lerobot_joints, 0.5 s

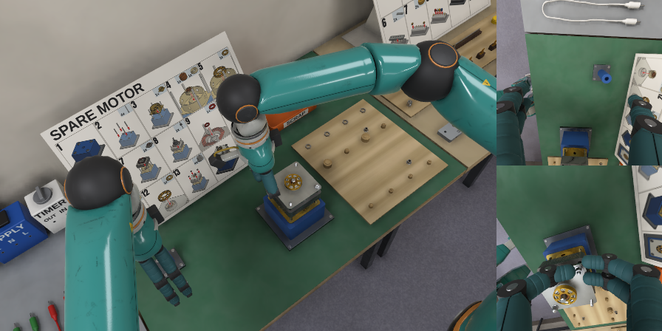R joints 133 36 -82 64 109 -100 87, 567 -18 127, -8 -5 -100, 87 -49 -4, 7, tips 0 -13 129, 12 11 130, -12 12 131. L joints 132 64 -82 73 -73 101 25, 596 225 172, 0 0 -100, 97 -25 0, 126, tips 0 76 146, 12 -74 147, -12 -74 147. Torso joints 355. Base. Camera 277 262 778, 44 -36 -82, -75 -65 -11
{"right_j1.pos": 133.3, "right_j2.pos": 36.0, "right_j3.pos": -82.5, "right_j4.pos": 64.5, "right_j5.pos": 108.8, "right_j6.pos": -99.7, "right_j7.pos": 87.5, "right_grip.pos": 6, "right_thumb_x.pos": 0.0, "right_thumb_y.pos": -13.1, "right_thumb_z.pos": 129.3, "right_index_x.pos": 11.5, "right_index_y.pos": 11.3, "right_index_z.pos": 130.5, "right_middle_x.pos": -11.5, "right_middle_y.pos": 11.6, "right_middle_z.pos": 130.7, "left_j1.pos": 131.9, "left_j2.pos": 63.9, "left_j3.pos": -81.8, "left_j4.pos": 73.5, "left_j5.pos": -73.3, "left_j6.pos": 101.1, "left_j7.pos": 25.2, "left_grip.pos": 100, "left_thumb_x.pos": 0.0, "left_thumb_y.pos": 75.7, "left_thumb_z.pos": 145.8, "left_index_x.pos": 11.5, "left_index_y.pos": -74.1, "left_index_z.pos": 146.6, "left_middle_x.pos": -11.5, "left_middle_y.pos": -73.9, "left_middle_z.pos": 146.6, "t1.pos": 355.1, "forward.pos": 0.0, "left.pos": 0.0, "turn_left.pos": 0.0}

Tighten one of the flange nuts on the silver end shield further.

{"right_j1.pos": 133.3, "right_j2.pos": 35.5, "right_j3.pos": -82.6, "right_j4.pos": 63.7, "right_j5.pos": 109.0, "right_j6.pos": -100.3, "right_j7.pos": 87.1, "right_grip.pos": 0, "right_thumb_x.pos": 0.0, "right_thumb_y.pos": -9.2, "right_thumb_z.pos": 129.3, "right_index_x.pos": 11.5, "right_index_y.pos": 3.7, "right_index_z.pos": 130.6, "right_middle_x.pos": -11.5, "right_middle_y.pos": 8.5, "right_middle_z.pos": 130.1, "left_j1.pos": 131.9, "left_j2.pos": 63.9, "left_j3.pos": -81.8, "left_j4.pos": 73.4, "left_j5.pos": -73.3, "left_j6.pos": 101.1, "left_j7.pos": 25.2, "left_grip.pos": 100, "left_thumb_x.pos": 0.0, "left_thumb_y.pos": 75.6, "left_thumb_z.pos": 145.9, "left_index_x.pos": 11.5, "left_index_y.pos": -74.0, "left_index_z.pos": 146.7, "left_middle_x.pos": -11.5, "left_middle_y.pos": -73.8, "left_middle_z.pos": 146.7, "t1.pos": 355.1, "forward.pos": 0.0, "left.pos": 0.0, "turn_left.pos": 0.0}
